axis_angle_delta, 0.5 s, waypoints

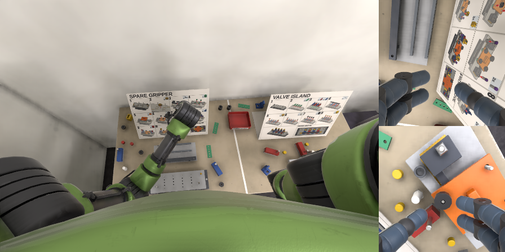R 229 -713 127, -2 1 -100, -86 50 2, 32, tips 0 -25 145, 12 24 147, -12 24 147. L 429 -11 221, 1 0 -100, 99 11 1, 28, tips 0 23 146, 12 -22 147, -12 -22 147. Base. Head -4 67. Camera 91 -8 965, 39 -3 -92, -7 -100 0

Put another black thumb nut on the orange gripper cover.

right position: 0.0 0.0 0.3; rotation: -0.56 -0.83 -0.01 1.0; gripper: 3.2; thumb: 0.0 0.1 -0.1; index: 0.0 0.0 0.0; middle: 0.0 0.1 0.0
left position: 4.1 17.7 2.3; rotation: 0.01 0.06 1.00 10.3; gripper: 3.4; thumb: 0.0 0.4 0.0; index: 0.0 -0.3 0.0; middle: 0.0 -0.3 0.0
base: 0.0 0.0 0.0
